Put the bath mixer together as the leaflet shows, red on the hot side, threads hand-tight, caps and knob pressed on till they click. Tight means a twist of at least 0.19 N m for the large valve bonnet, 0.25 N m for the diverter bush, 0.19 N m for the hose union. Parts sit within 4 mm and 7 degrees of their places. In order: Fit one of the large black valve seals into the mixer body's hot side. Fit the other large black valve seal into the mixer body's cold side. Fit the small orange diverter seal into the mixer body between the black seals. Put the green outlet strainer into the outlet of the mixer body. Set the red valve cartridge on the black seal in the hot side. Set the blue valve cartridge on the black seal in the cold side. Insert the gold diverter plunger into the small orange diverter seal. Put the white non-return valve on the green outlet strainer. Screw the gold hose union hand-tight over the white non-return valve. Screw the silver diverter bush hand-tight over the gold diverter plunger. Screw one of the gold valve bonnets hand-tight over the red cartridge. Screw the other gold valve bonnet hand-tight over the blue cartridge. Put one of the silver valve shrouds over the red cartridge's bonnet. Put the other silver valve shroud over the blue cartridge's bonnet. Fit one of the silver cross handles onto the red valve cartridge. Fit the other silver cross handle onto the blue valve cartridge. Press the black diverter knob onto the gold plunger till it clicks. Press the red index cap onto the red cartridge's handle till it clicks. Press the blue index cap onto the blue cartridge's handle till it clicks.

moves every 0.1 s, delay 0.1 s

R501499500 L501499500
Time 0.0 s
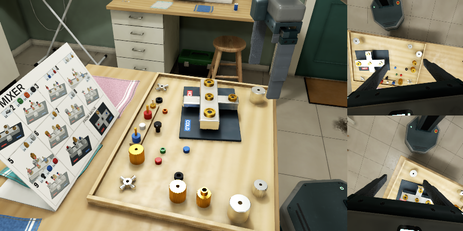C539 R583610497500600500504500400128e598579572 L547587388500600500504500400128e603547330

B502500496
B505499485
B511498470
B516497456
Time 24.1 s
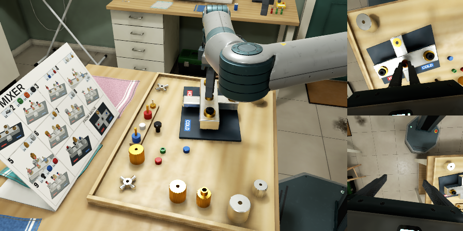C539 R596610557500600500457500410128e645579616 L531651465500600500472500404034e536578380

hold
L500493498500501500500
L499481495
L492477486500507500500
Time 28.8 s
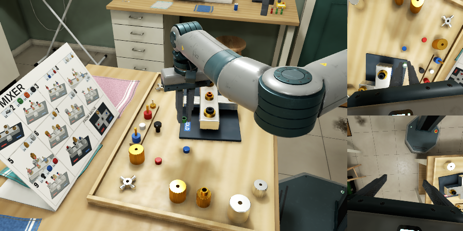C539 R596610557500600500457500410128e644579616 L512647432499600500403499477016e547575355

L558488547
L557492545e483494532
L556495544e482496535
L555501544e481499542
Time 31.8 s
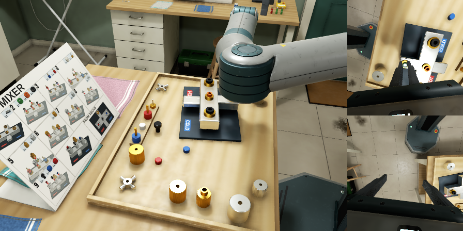C539 R596610557500600500457500410128e645579616 L551651463500600500403500477016e536579380

L501500500
hold
L500493499
L498478499
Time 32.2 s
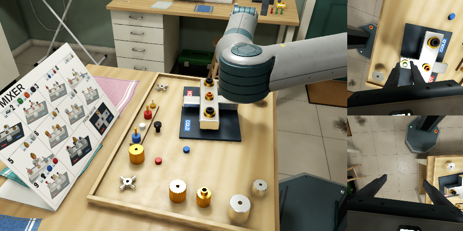C539 R596610557500600500457500410128e645579616 L551651463500600500403500477034e536578380

L486467498
L466466496
L445472492500500500505
L430479488e504488489
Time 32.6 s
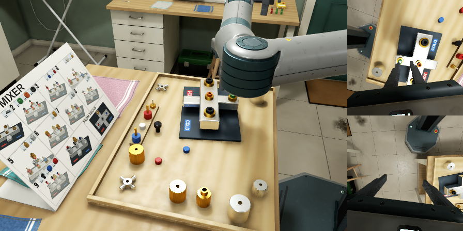C539 R596610557500600500457500410128e645579616 L541640462500600500403500477039e537573377

L422486486
L420492486
L420496488500500501505
L422500489
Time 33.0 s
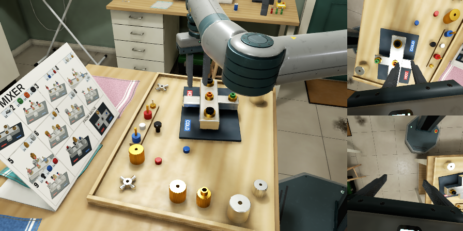C539 R596610557500600500457500410128e644579616 L512636458502600500403502477044e537571377

L424506490e492502524
L425515491
L433526493
L449539494
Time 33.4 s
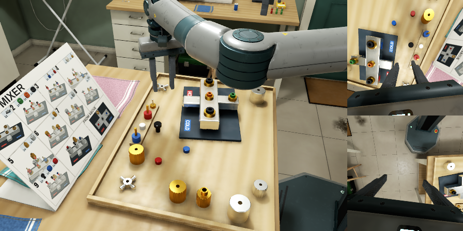C539 R596610557500600500457500410128e644579616 L483643455502600500403502477044e534573386

L469546496
L485547498
L495538499
L500522500
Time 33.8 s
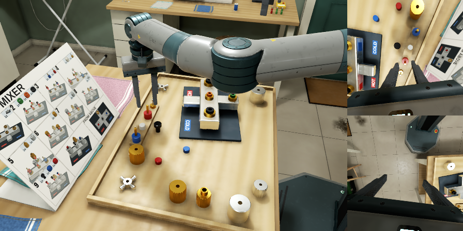C539 R596610557500600500457500410128e644579616 L477658454501600500403501477044e533581391

hold
hold
L502500500
hold
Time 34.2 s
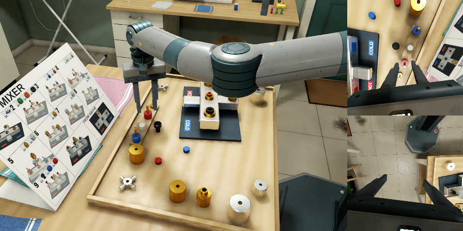C539 R596610557500600500457500410128e645579616 L477659455500600500403500477044e534583390

L501503499
L501510499e500503504
L502516500
L503517500
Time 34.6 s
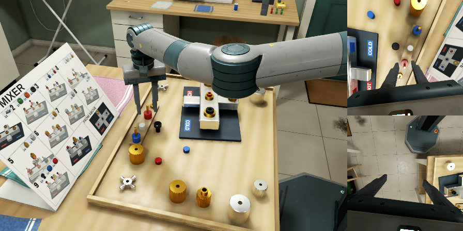C539 R596610557500600500457500410128e645579616 L477662455500600500403500477044e534583391

L503513500
hold
L501501499500500501476
L501500499
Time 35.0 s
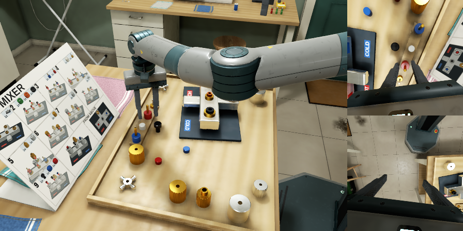C539 R596610557500600500457500410128e645579616 L478665455500600500403500477029e534585391

hold
hold
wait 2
L503487500
L508475503
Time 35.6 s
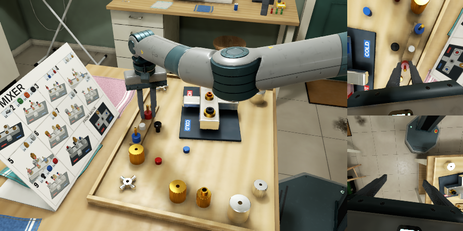C539 R596610557500600500457500410128e645579616 L478664455500600500403500477027e534585390

L522464513
L537462524
L550465532e498484504
L556470536500500499500e497485509
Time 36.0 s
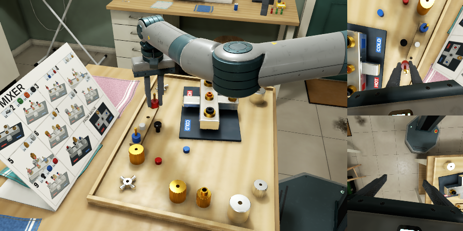C539 R596610557500600500457500410128e645579616 L488653461499600500403499477027e534579388

L560476537e497489512
L562480536e497492513
L562484535e496494516
L561487534e496495521
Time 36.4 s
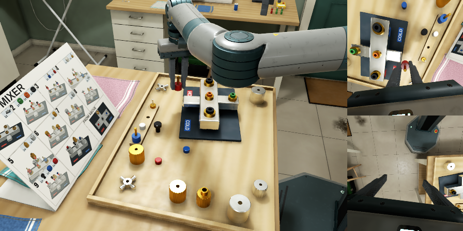C539 R596610557500600500457500410128e645579616 L512645475499600500403499476027e533575391

L560491534e496496525
L558495534e495499529
L547502528e496503526
L533506520e497505521
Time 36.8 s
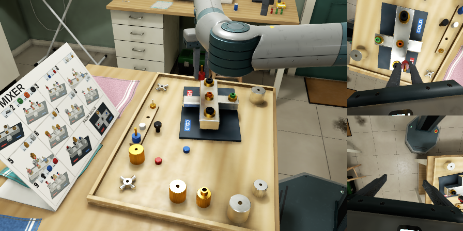C539 R596610557500600500457500410128e645579616 L529644485499600500403499477027e532574400

L518506510
L507503504
hold
hold
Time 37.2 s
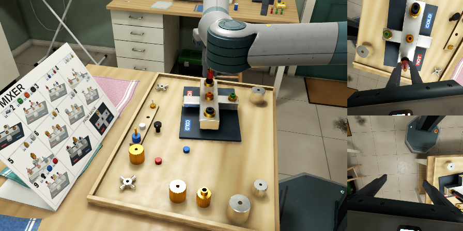C539 R596610557500600500457500410128e644579616 L533645488500600500403500477027e532575402

hold
L501499499
L501500499
L501502498
L501503498
L502503498
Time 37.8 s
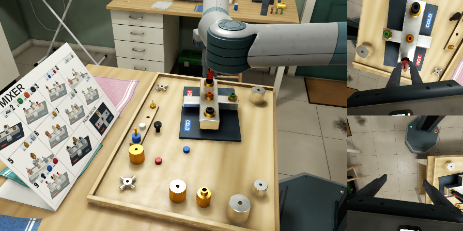C539 R596610557500600500457500410128e645579616 L533646487500600500403500477027e532576402

L502503499
L502503500
L502504500
L501499499
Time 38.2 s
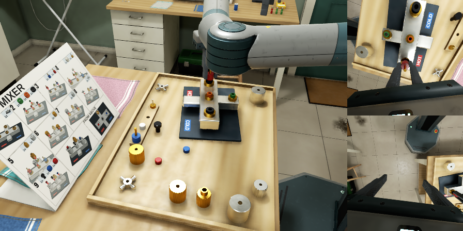C539 R596610557500600500457500410128e644579616 L533647487500600500403500477027e532576402

hold
hold
hold
hold
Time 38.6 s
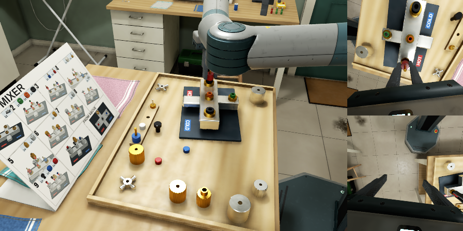C539 R596610557500600500457500410128e645579616 L533647487500600500403500477027e532576402

L501499500
hold
hold
hold
L500499499
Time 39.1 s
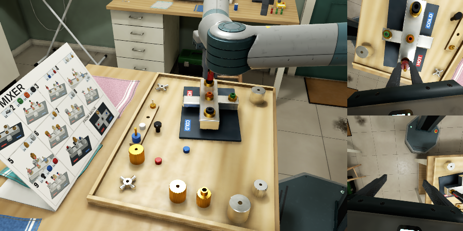C539 R596610557500600500457500410128e645579616 L533647487500600500403500477027e532576402

hold
L499500499
L500501499
L500502499
L501502499
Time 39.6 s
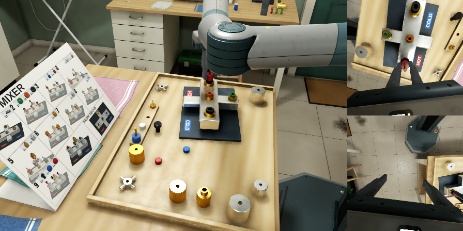C539 R596610557500600500457500410128e645579616 L533648487500600500403500477027e532577402

L502502499
hold
hold
L502501499500500500518
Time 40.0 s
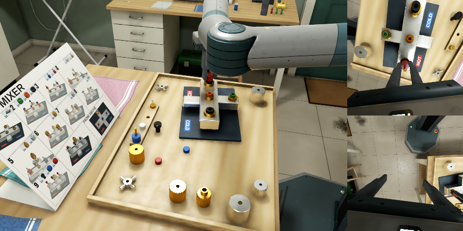C539 R596610557500600500457500410128e645579616 L533648487500600500403500477027e532577402

hold
hold
hold
L501494499
L501480499
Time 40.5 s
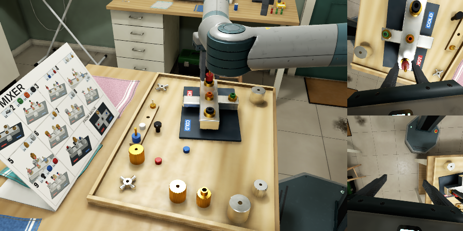C539 R596610557500600500457500410128e645579616 L533648487500600500403500477045e532577402

L500464499
L500451499
L496448495
L485454484
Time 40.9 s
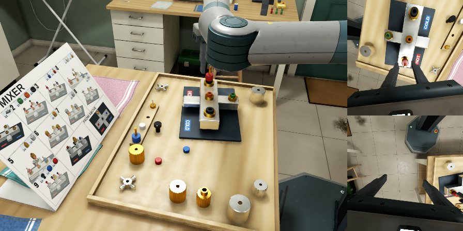C539 R596610557500600500457500410128e645579616 L533636487499600500403500477045e532569401

L471465470e504484478
L459478457e506490467
L452488450e507496464
L451496447e508502463
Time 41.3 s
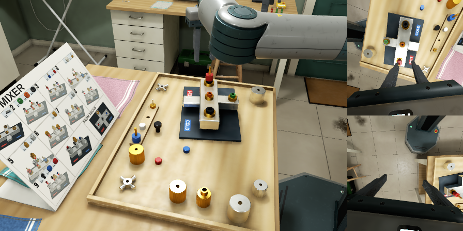C539 R596610557500600500457500410128e645579616 L522624477500600500403500477045e534565390

L451501446e508505466
L451504447e508506470
L451507447e507507475
L451510447e506507480
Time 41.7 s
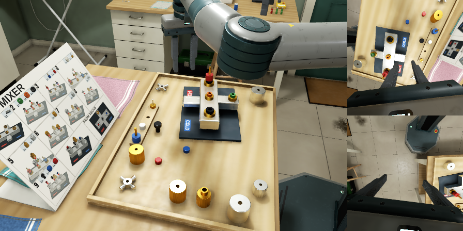C539 R596610557500600500457500410128e645579616 L504625458500600501403501477045e537567378

L451515447
L451521448
L451527450
L453534452
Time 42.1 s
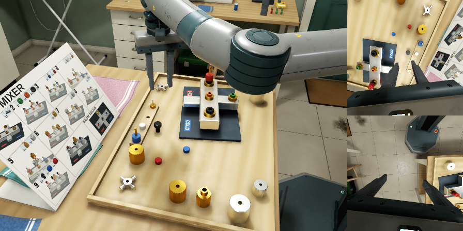C539 R596610557500600500457500410128e644579616 L486631440501600501403501477045e539571372

L459542458e498518503
L471551470e497521506
L483555483e498522506
L494552493
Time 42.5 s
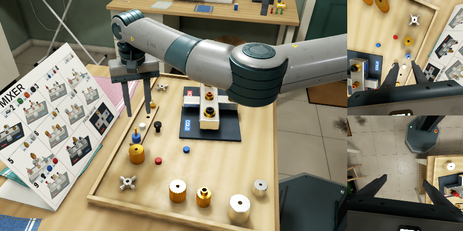C539 R596610557500600500457500410128e645579616 L472646426501600501403501476045e538577373

L499540498
L501522500
hold
L501501501
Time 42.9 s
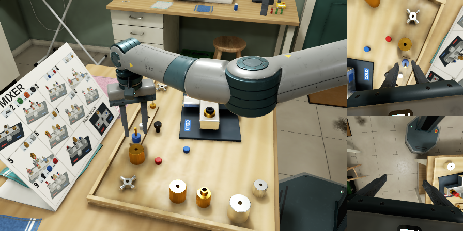C539 R596610557500600500457500410128e644579616 L471660425500600500403500477045e538582373

hold
hold
hold
L502505499
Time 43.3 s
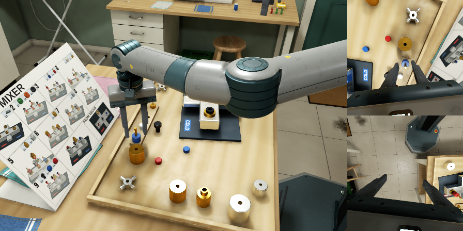C539 R596610557500600500457500410128e644579616 L470660425500600500403500477045e538582373

L502511499
L502514499
L501512500
hold
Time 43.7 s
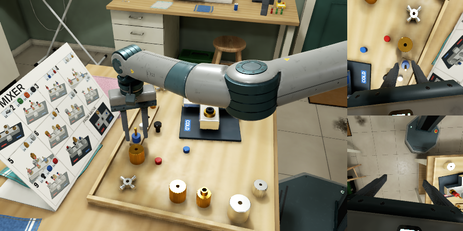C539 R596610557500600500457500410128e644579616 L471664425500600500403500477045e538585373

L501502500500500500476
hold
L502500500
hold
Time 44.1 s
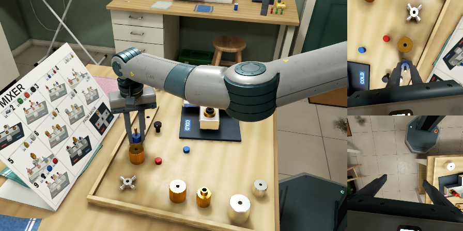C539 R596610557500600500457500410128e644579616 L471665425500600500403500477027e538585374

hold
L501500500500500500493
L501500500500500500504
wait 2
L505485502
L512470504
L531457509
L551454514e509479476
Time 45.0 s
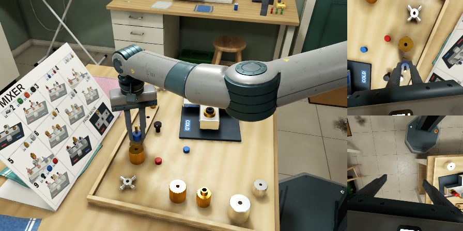C539 R596610557500600500457500410128e644579616 L473660426499600500403499476027e540582370

L566459518
L573467520
L576475522
L577480523
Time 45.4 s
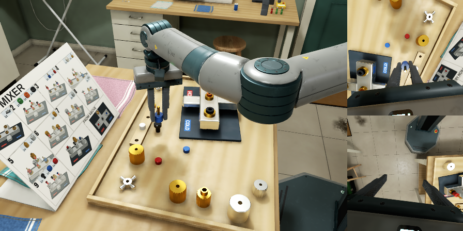C539 R596610557500600500457500410128e644580616 L495646432498600500403498477027e544576360

L578484524e504494493
L576489523e501493499
L562498519
L545506513
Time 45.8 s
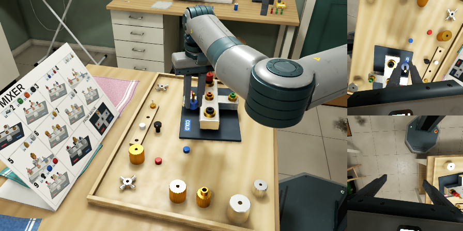C539 R596610557500600500457500410128e644580616 L521641439498600500403498477027e546574357

L525507507
hold
L504500501
hold
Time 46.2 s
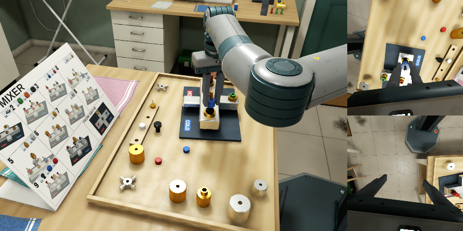C539 R596610557500600500457500410128e644580616 L529644442500600500403500476027e545575358

hold
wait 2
L500501500
L499503500
L499505500
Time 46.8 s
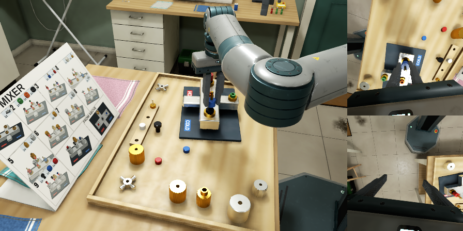C539 R596610557500600500457500410128e644580616 L529644442500600500403500477027e545575358

L500506500
L501506500
L502506500
L502506500
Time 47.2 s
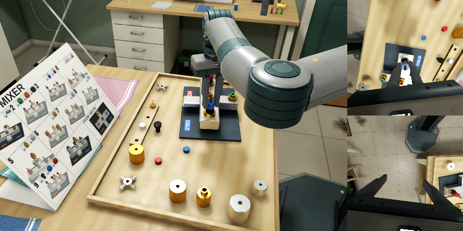C539 R596610557500600500457500410128e644580616 L529646442500600500403500477027e545576358

L502506500
L501505500
L501499500
hold
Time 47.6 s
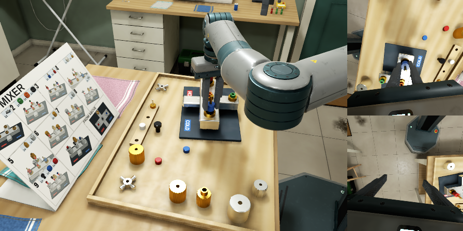C539 R596610557500600500457500410128e644580616 L529647442500600500403500477027e545577358

hold
hold
hold
hold
L501499500500500500518
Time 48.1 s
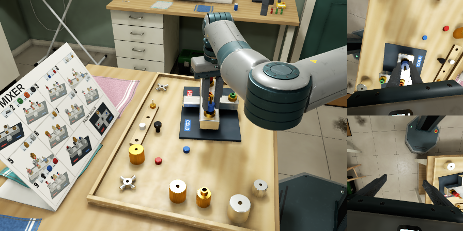C539 R596610557500600500457500410128e644580616 L529647442500600500403500477027e545577358

hold
hold
hold
L501498500
L501486499
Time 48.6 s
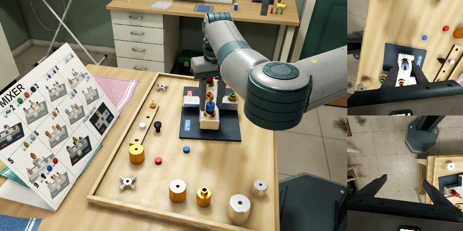C539 R596610557500600500457500410128e644580616 L529647442500600500403500477045e545577358

L501470499
L499455499
L496449501500499500500
L480459511500495500500
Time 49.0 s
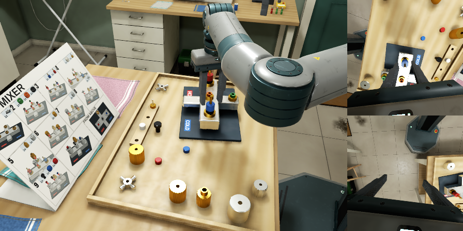C539 R596610557500600500457500410128e644580616 L529637441500600500403500476045e545572358

L461476522500490500497e484488532
L445496532499487500507e478494546
L438509536499485500497
L439519535500484501500
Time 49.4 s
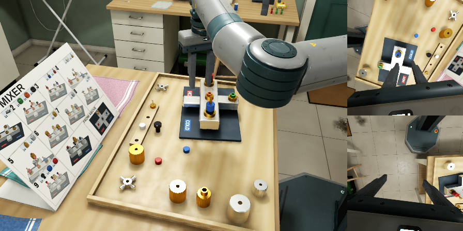C539 R596610557500600500457500410128e644580616 L515629450501600500406501465042e539569371

L442526533500484501497
L445533531500484502500
L447538532500484502500e486519555
L454547527500485502500e490523550
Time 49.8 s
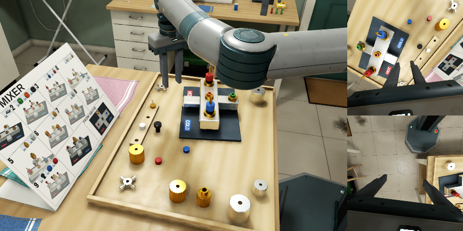C539 R596610557500600500457500410128e644579616 L494639462502600500415501448037e534574389

L464555521500486502500e493525543
L478554511500490502500
L489545504
L497528500
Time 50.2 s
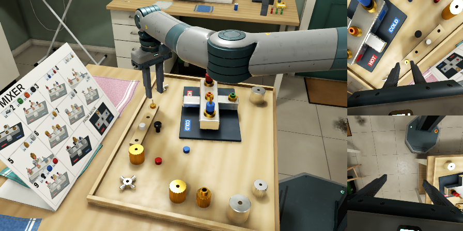C539 R596610557500600500457500410128e644580616 L482657469502600500424501435037e532582401

hold
L501504499
L501500499
hold
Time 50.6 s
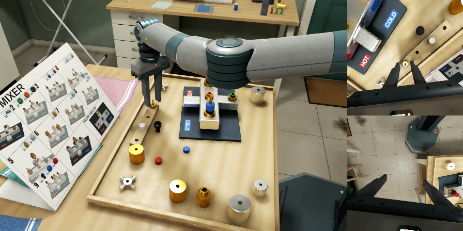C539 R596610557500600500457500410128e644580616 L482662469500600500424500435037e532584401

hold
L501505500
L500513500
L501514500
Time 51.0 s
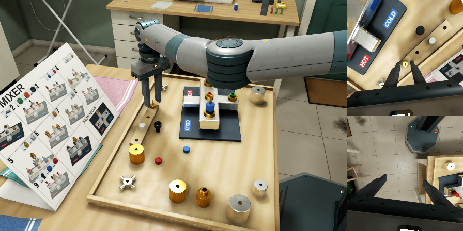C539 R596610557500600500457500410128e644580616 L481665469500600500424500435037e532586401

L501508500500500500476
hold
L501499500
hold
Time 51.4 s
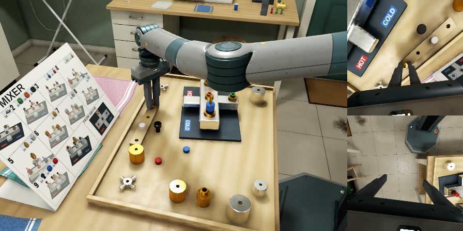C539 R596610557500600500457500410128e644580616 L481667469500600500424500435020e532587401

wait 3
L504486499
L510473499
L524463497
L540461495500500500500
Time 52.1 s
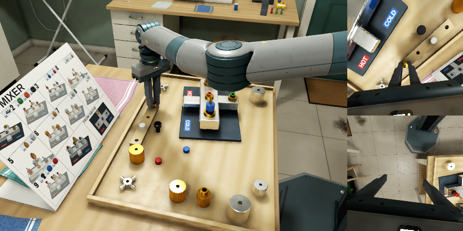C539 R596610557500600500457500410128e644580616 L483661469500600500424500435020e532584398

L554463495e504482472
L563467495e505482472
L567473495e505485475
L569480495e505492479
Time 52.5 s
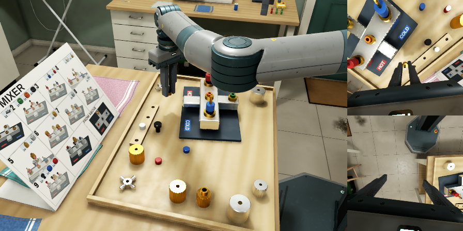C539 R596610557500600500457500410128e644579616 L501649467498600500424499435020e534577387

L569485496e505493482
L565490497
L552500497
L537508497
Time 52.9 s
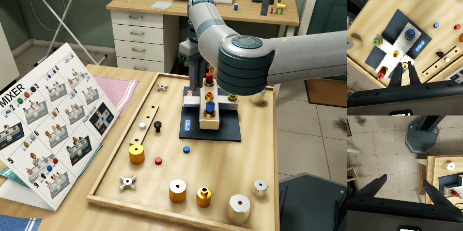C539 R596610557500600500457500410128e644580616 L524644466499600500424499435020e536575381

L521509498
hold
L503501499
hold
